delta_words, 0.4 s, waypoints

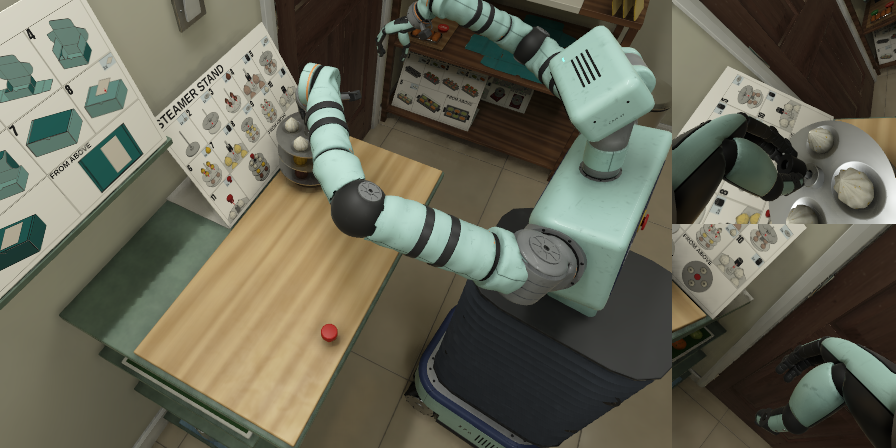R 156 768 1112, 0 100 0, -88 0 47, 43, tips 13 12 104, 20 67 105, 5 68 106. L -53 759 854, 0 100 6, 42 5 -91, 14, tips 12 -26 104, 20 -53 105, 5 -53 105. Base. Camera 1795, 1 81 59, 100 -1 0

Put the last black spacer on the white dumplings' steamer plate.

R right 0 open 1t500500500i500500500m500499500 L right 1 down 9 close 14t501491498i499507498m500504498 B500500500
